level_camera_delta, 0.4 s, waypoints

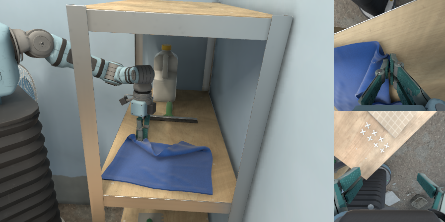R -388 402 176, 0 100 0, -73 0 -68, 120. L -73 476 771, -2 100 -6, 34 7 94, 2. Camera 647, 2 43 90, 100 -4 0

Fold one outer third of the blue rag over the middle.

R502500500500500500500 L499473498502509490498
